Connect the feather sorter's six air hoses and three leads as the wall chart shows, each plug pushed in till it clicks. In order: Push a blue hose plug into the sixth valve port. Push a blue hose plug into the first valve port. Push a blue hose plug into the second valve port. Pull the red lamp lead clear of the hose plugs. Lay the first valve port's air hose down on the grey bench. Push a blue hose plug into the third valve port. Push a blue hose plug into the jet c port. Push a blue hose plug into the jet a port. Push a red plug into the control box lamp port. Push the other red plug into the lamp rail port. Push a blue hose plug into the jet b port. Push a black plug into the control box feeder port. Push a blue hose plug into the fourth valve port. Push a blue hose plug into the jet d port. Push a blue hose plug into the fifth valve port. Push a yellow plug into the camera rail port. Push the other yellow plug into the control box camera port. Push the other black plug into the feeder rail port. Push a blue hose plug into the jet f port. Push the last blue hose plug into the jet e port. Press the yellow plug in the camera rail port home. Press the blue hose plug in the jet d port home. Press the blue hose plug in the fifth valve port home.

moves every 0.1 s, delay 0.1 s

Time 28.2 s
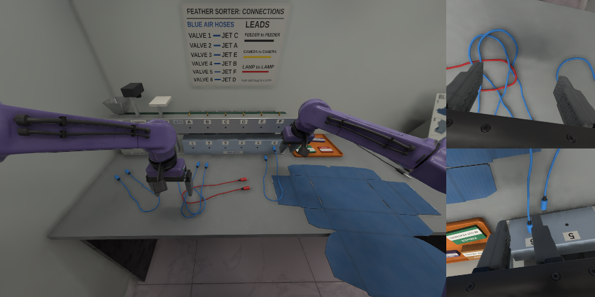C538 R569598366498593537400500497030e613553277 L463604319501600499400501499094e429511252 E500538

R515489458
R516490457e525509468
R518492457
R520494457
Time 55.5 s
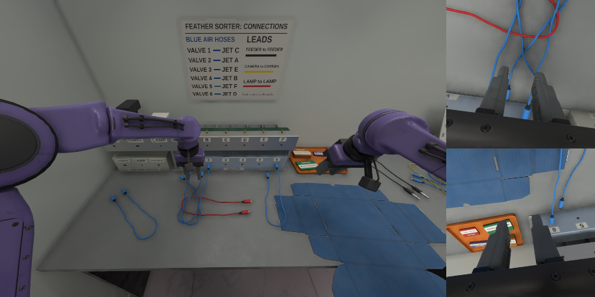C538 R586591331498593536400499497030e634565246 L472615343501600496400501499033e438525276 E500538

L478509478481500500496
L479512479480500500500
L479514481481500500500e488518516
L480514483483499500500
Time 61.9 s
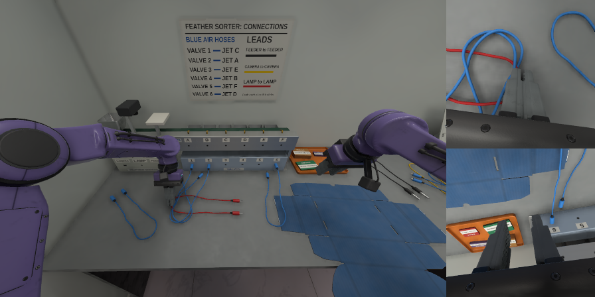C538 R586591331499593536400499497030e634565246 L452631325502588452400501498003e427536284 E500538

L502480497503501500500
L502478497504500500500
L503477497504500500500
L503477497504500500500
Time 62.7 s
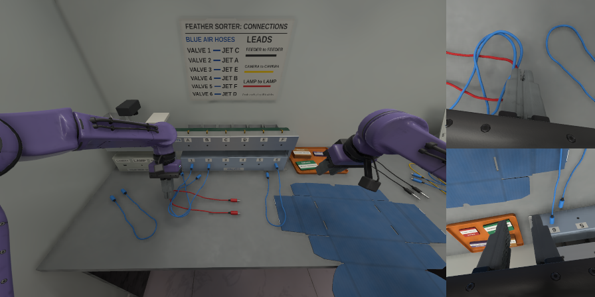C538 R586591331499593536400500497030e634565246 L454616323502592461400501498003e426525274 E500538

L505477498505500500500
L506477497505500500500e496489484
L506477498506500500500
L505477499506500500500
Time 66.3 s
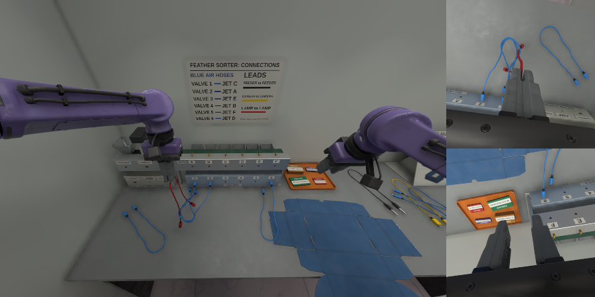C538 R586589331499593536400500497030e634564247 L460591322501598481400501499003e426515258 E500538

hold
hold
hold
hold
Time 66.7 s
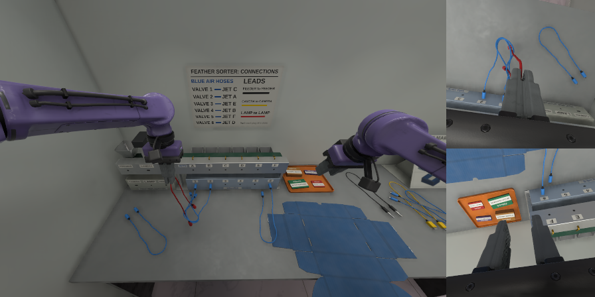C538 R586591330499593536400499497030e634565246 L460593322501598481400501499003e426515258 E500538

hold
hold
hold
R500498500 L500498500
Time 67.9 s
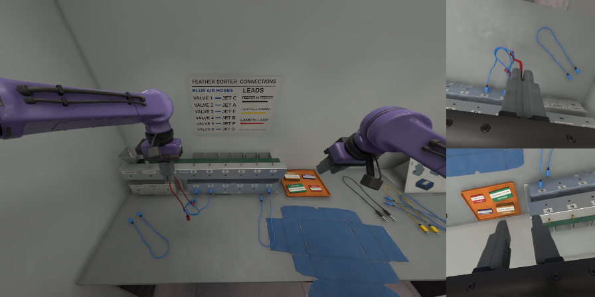C538 R586589330499593536400500497030e634564247 L460591322501598481400501499003e426515258 E500538

R500478500e500476500 L500478500e500476501
R500485500e501482500 L500485499e499481502
hold
R500499500
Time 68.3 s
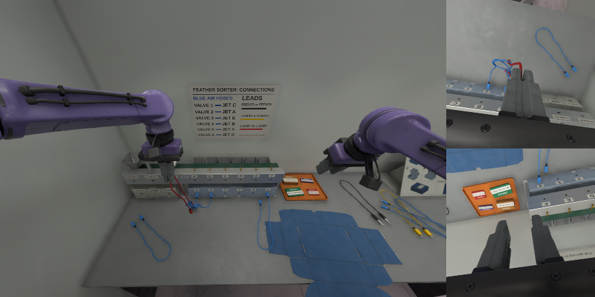C538 R586590331498593536400499497030e634564247 L460592322501598481400501499003e426515258 E500538

hold
hold
L500499500
hold
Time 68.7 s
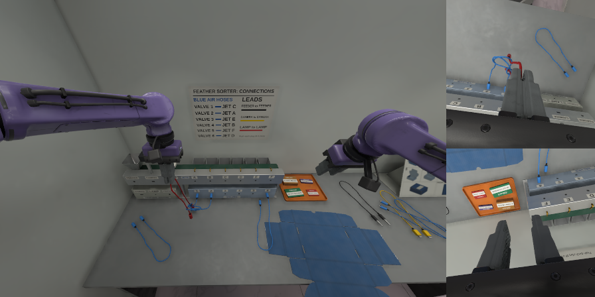C538 R586591331498593536400499497030e634565246 L460593322501598481400501499003e426515258 E500538

hold
hold
hold
hold
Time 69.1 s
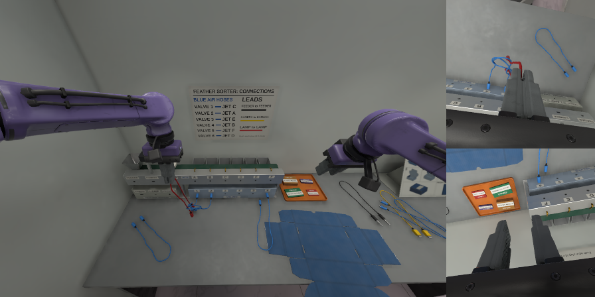C538 R586591331499593536400500497030e634565246 L460593322501598481400501499003e426515258 E500538

hold
hold
hold
hold
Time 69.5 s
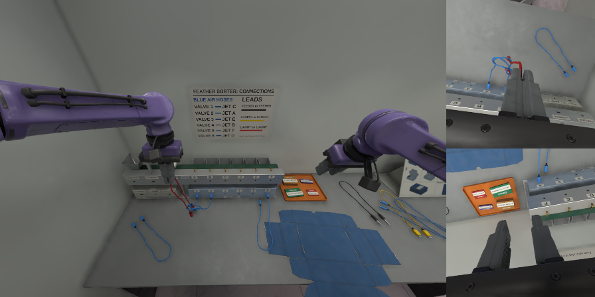C538 R586591331499593536400499497030e634565246 L460593322501598481400501499003e426515258 E500538

hold
hold
hold
hold
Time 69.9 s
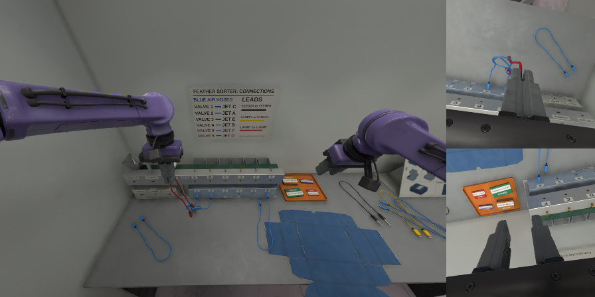C538 R586591331499593536400500497030e634565246 L460593322501598481400501499003e426515258 E500538

hold
hold
hold
R495504499500497500505
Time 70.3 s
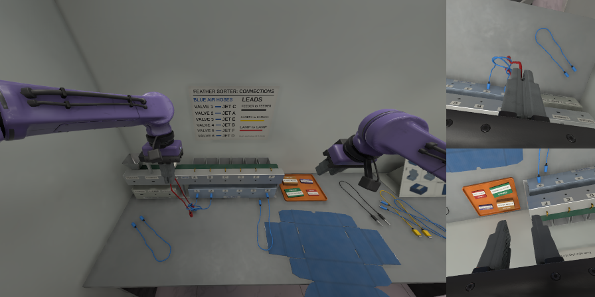C538 R586591331499593536400500497030e634565246 L460593322501598481400501499003e426515258 E500538

R488509498500494500506
R480517497500490500500
R474522497501488500506
R469528497501485500500
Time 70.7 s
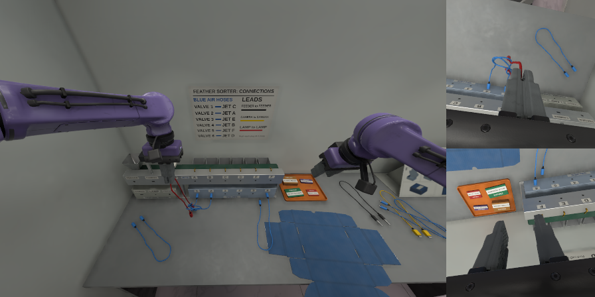C538 R583594330496593536400500491036e634565247 L460593322501598481400501499003e426515258 E500538

R466531496501483501505
R463533496501481501500
R461533495502481501506
R460533496502482501500
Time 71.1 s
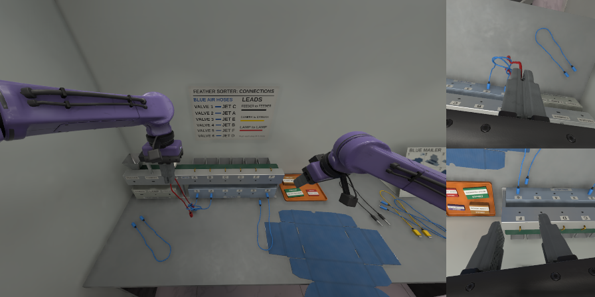C538 R571605329489593536404500471047e633566249 L460593322501598481400501499003e426515258 E500538

R460532496502483501505
R459532497502483501500
R458533498502483502505
R458533499502484502500e488501527
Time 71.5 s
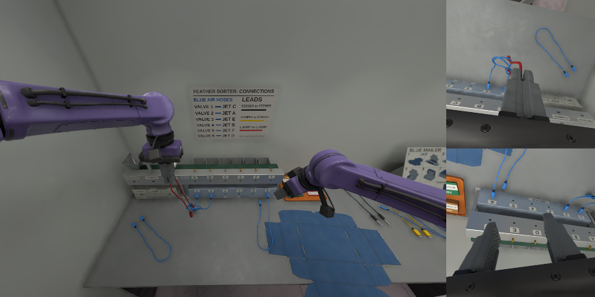C538 R556617328481592534413500451058e631564255 L460593322501598481400501499003e426515258 E500538

R458532500503485502505
R458531500503486502500
R458531500503486503505
R459531500502486503500
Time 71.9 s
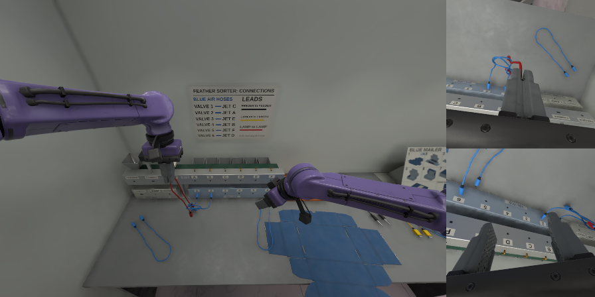C538 R541628328472591532424500435068e625564266 L460593322501598481400501499003e426515258 E500538

R459530501503486503504e479510531
R458529502503486503500
R457529503503487504505
R457530503503488504500
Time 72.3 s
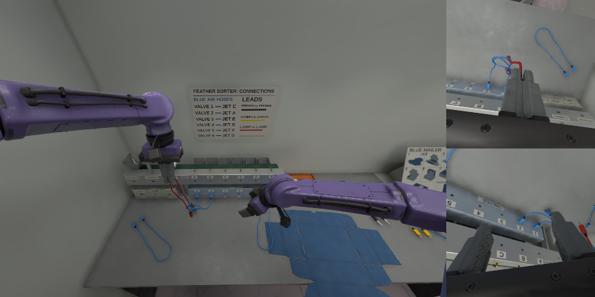C538 R526640328464589529437500422077e617566278 L460593322501598481400501499003e426515258 E500538

R457529504503488505504e473520527
R456528505503489505500
R457527505503489505500
R461525504503491504500
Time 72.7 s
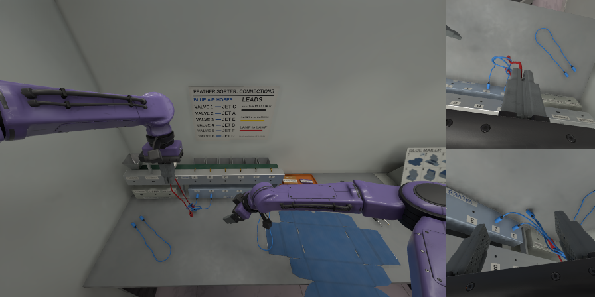C538 R510651329456586525450499414086e607573288 L460593322501598481400501499003e426515258 E500538

R468521504502493504503e477520515
R476516504502495503500
R483511503501496503500
R490506502
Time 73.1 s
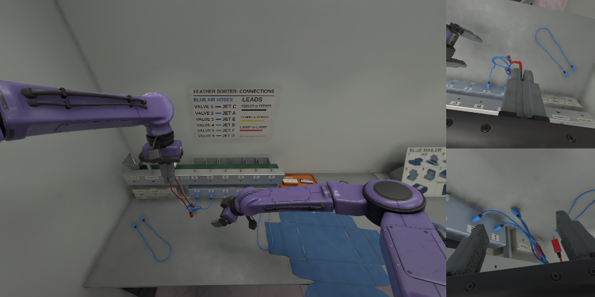C538 R497659331449583522459499409089e598579294 L460593322501598481400501499003e426515258 E500538

hold
hold
hold
R500496501
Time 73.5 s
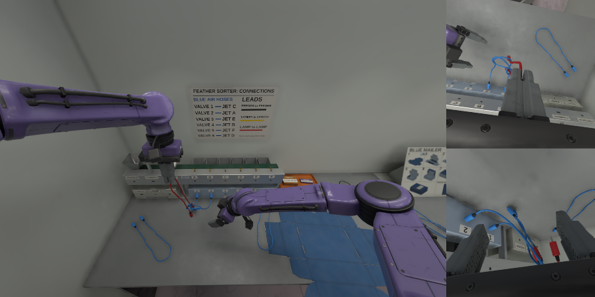C538 R494661331448582522461499408089e595581295 L460593322501598481400501499003e426515258 E500538

R500492501501500500500
R500486501
R500483501501500501500
R499479501
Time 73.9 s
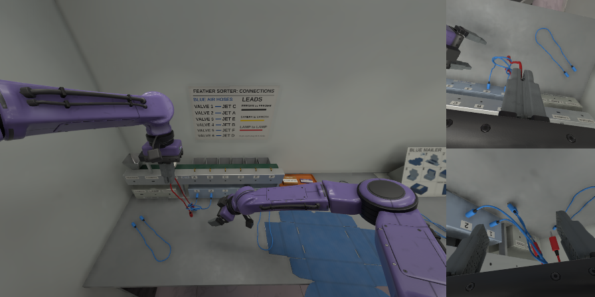C538 R494658331447582522461500408089e596579295 L460593322501598481400501499003e426515258 E500538

R499478502501500502500
R498479502e503493498
R499482502
R499486501
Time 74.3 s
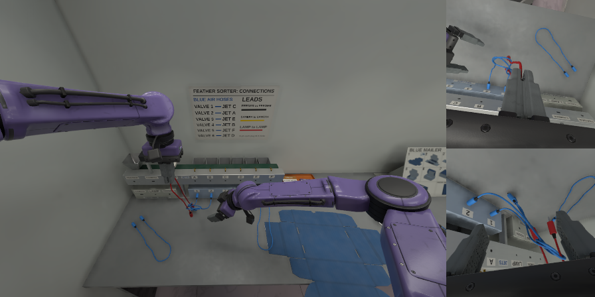C538 R494650332446581523460500408089e597575294 L460593322501598481400501499003e426515258 E500538

R500490501501500501500
hold
hold
hold
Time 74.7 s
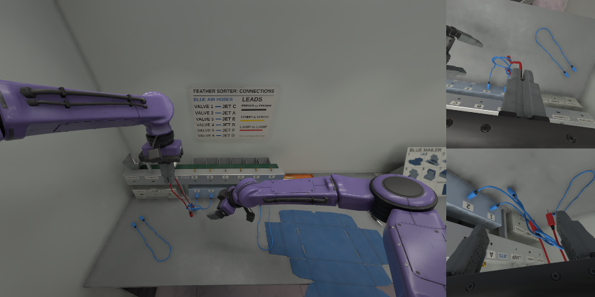C538 R494647333445580524460500408089e598574293 L460593322501598481400501499003e426515258 E500538

hold
R503500498 L502500497499500500500
R507500497499499499500 L504501492497500500500
R513501495 L507502486495500500500
R517501494499498499500 L509502481494500500500
R522501493500497499500 L512503477493500500500
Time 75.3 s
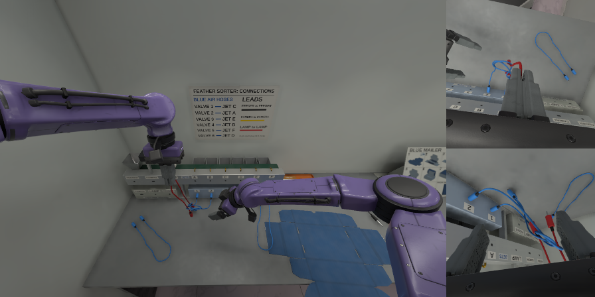C538 R496647332446581523461500408089e600573292 L462593319501598478400501499003e427515258 E500538

R524501492500497499500 L514503474491500500500
R525501491500497499500e522503485 L514503473491500500500
R525502491499497499500 L515503474491500499500
R525502492499497499500 L514503474491500499500
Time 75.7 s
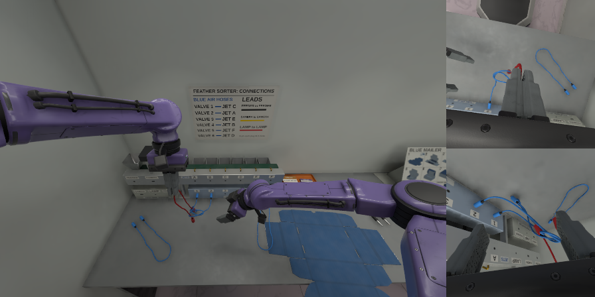C538 R504647329446581521464500407089e607573288 L466595311501595469400501499003e428514257 E500538

R525503492499497499500 L514503474491500500500
R525502492499497499500 L514503474491500500500
R524502492499497499500 L514503475491500500500
R522501493500497499500 L512503477491500499500
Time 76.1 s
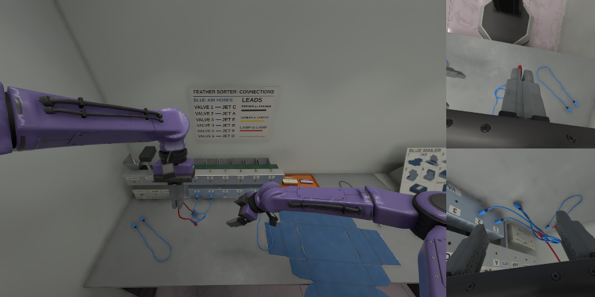C538 R514649326446582518468500405089e615575282 L472597301501591459400501499003e430514257 E500538

R518501494 L510502481493500499500
R513501495500498500500 L507501486495500500500
R509500497 L505500490496500500500
R506500498499499500500 L503500494
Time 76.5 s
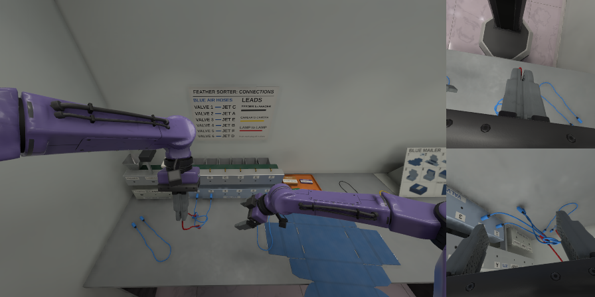C538 R520649324446582517471500404089e620575277 L476598294502587450400501499003e431514258 E500538

Re501503498
hold
hold
hold
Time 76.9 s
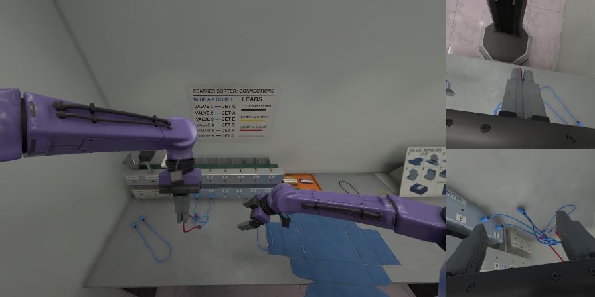C538 R522648324446582515472499404089e621575275 L476597293502586449400501499003e432514258 E500538

hold
R500500500
hold
hold
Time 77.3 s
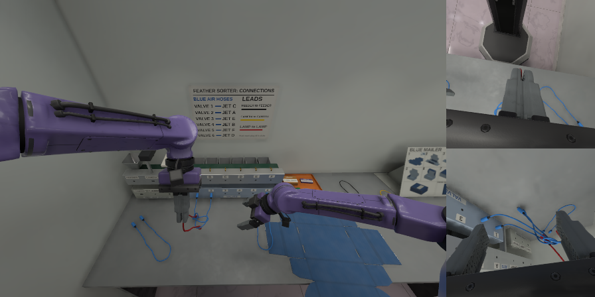C538 R522648324446582516472499404089e621575275 L476596293502586449400502499003e432514258 E500538

hold
R499500499498501501500
R499500499496502503500
R499499499493504505500
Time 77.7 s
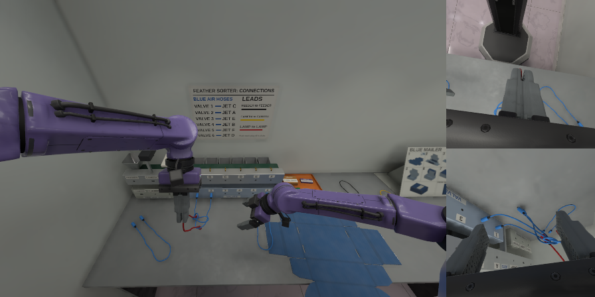C538 R522648324445582515471499404089e621575275 L476597293502586449400501499003e432514258 E500538

R500499499490506507500
R499499499488507508500
R498500498486507509500
R498499498486507510500
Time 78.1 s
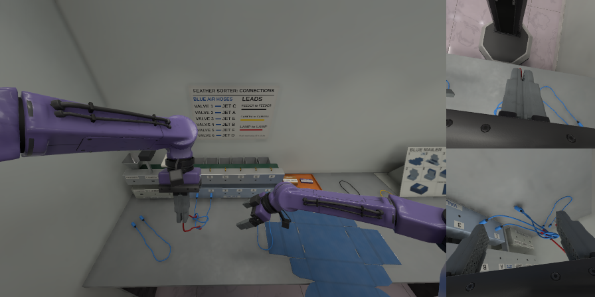C538 R522648323440580510466485407089e621576275 L476597293502586449400501499003e432514258 E500538

R498499498486507510500
R498499499486508510500
R497499498486508510503
R497499498486508510500
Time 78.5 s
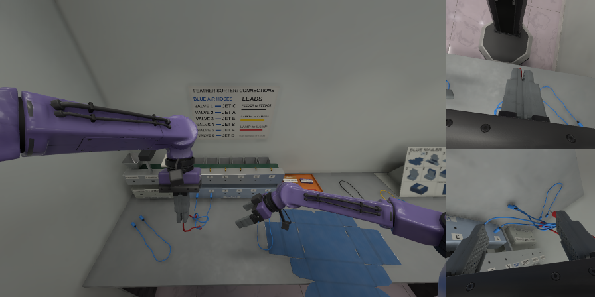C538 R521648323431573502460465415089e622579274 L476597293502586449400502499003e432514258 E500538

R497499499486507510494
R497499499486507510500
R496499499486507510500
R496499499486508510500
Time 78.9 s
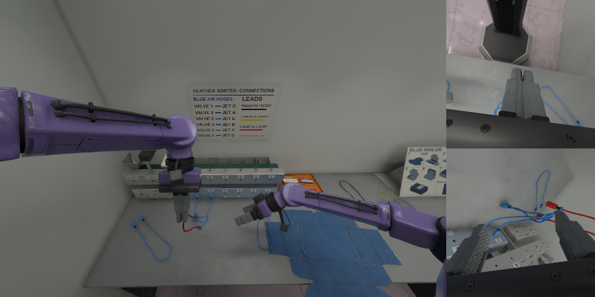C538 R520648322423564496458445428086e622583273 L476597293502586449400502499003e432514258 E500538

R496499498486508510500
R496499498486508510500
R495499498486507510495
R494500499486507510500
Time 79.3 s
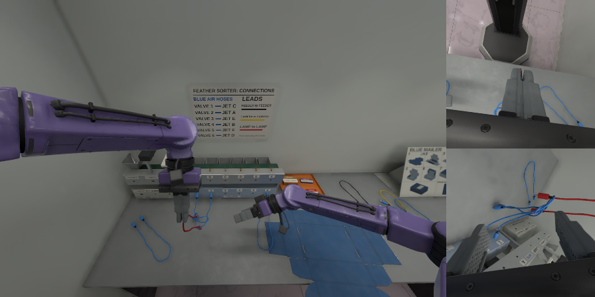C538 R518648321415553494459428443086e623586272 L476597293502586449400502499003e432514258 E500538

R494500500486508510500
R493500500486508510500
R493500499486508510495
R492501499486508510500e498517496
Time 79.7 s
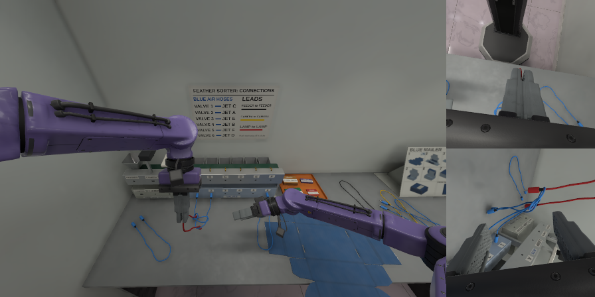C538 R516648321409541494465415462081e623591272 L476597293502586449400501499003e432513257 E500538

R491502499485508510495
R489502499485508510500
R487503500486508510491
R481505499487507510500
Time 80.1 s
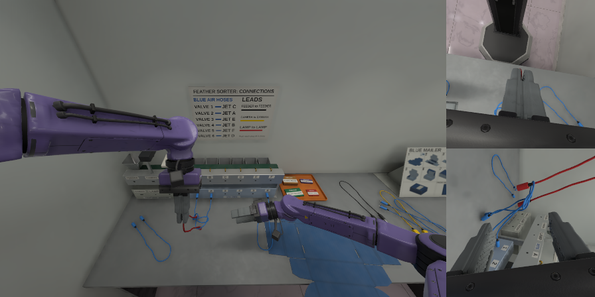C538 R513649320404528496473405482071e621597271 L476597293502586449400501499003e432514258 E500538

R475507499488507509493
R469509499492504506500
R466510500496503503496
R467509500
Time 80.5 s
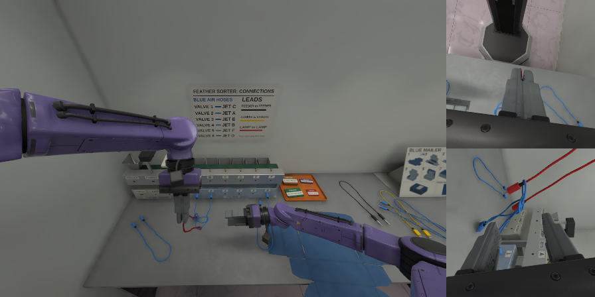C538 R504652320402518501482402498055e617604272 L476597293502586449400501499003e432514258 E500538

R471508500
R478504500
R485503500
R492501500
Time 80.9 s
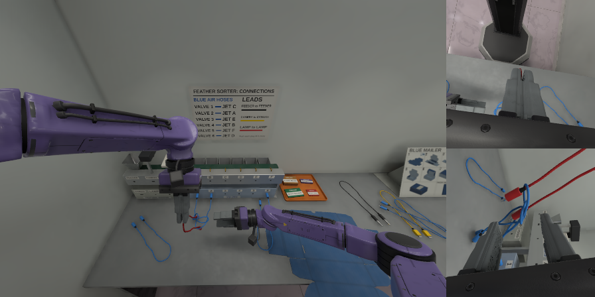C538 R493655320401516501484401500051e611609277 L476597293502586449400501499003e432514258 E500538

R497501500500500500503
hold
R500500500500500500496
R500499500
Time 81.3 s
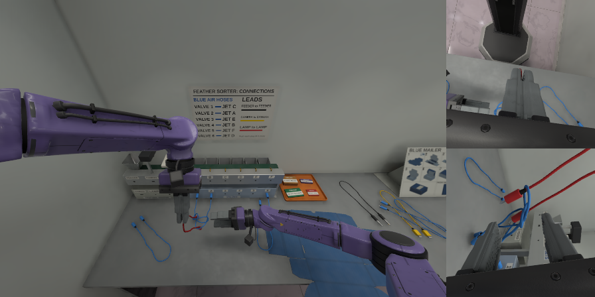C538 R491655320401517501483401500054e609609278 L476597293502586449400501499003e432514258 E500538

hold
hold
hold
R496500500
R492500500
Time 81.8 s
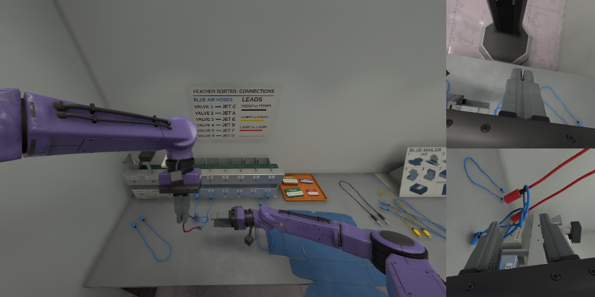C538 R491655320401517502483401500050e609609278 L476597293502586449400501499003e432514258 E500538

R487501500
R484501501
R483501501
R484501502
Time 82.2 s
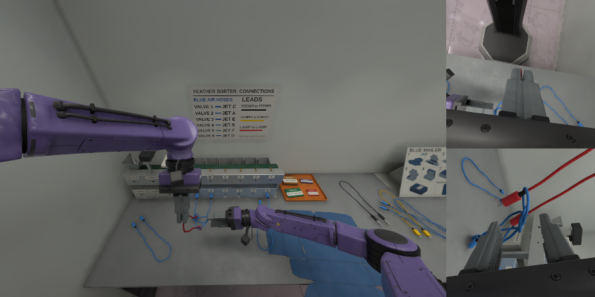C538 R487655320401516501484401500050e607610280 L476597293502586449400501499003e432514258 E500538

R487500501
R490500500
R495500500
R498500500
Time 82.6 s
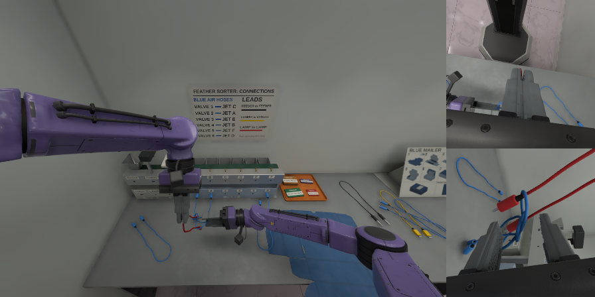C538 R482655320401517501483401500050e603611282 L476597293502586449400501499003e432514258 E500538

hold
hold
R500500500500500500460
R500500500500500500460
R500500500500500500460
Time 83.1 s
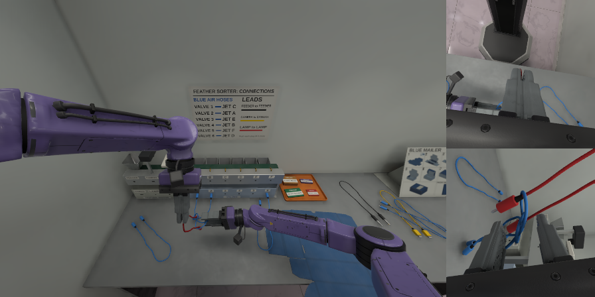C538 R482656320401517502483401500027e603611282 L476597293502586449400501499003e432514258 E500538

R500500499500500500494
hold
hold
hold
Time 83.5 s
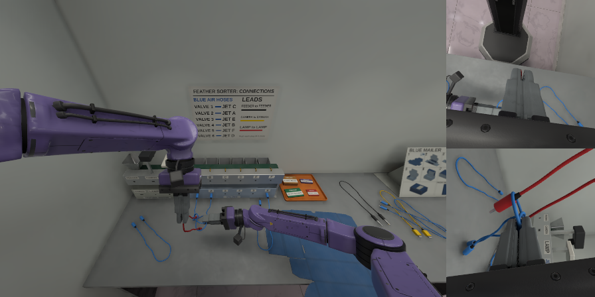C538 R482656320401517502483401500006e603611282 L476597293502586449400501499003e432514258 E500538

hold
hold
hold
hold
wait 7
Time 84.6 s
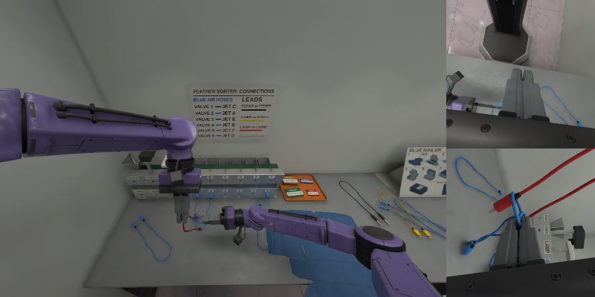C538 R482656320401517502483401500006e603611282 L476597293502586449400501499003e432514258 E500538

hold
hold
hold
hold
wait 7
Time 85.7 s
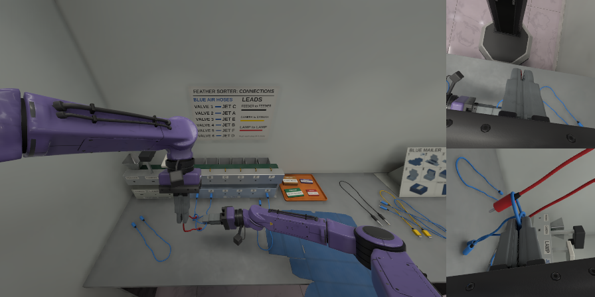C538 R482656320401517502483401500006e603611282 L476597293502586449400501499003e432514258 E500538

hold
hold
hold
hold
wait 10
